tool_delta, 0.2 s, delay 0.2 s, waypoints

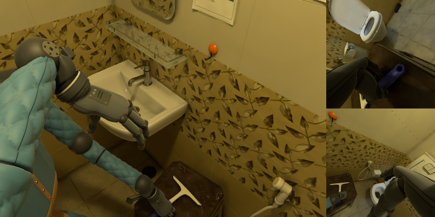R -104 414 358, 0 100 0, 100 0 -8, 96, tips 17 -13 122, 29 106 123, 6 107 125, -18 107 121. L 0 1098 480, 15 92 37, -66 -19 72, 26, tips 17 -21 124, 25 -64 124, 6 -63 125, -14 -61 121. Camera 1609, 0 69 72, 100 0 0

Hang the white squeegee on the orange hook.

R501500501500500500500 L487511485499500500479t505457483i498522492m500512495r501507499
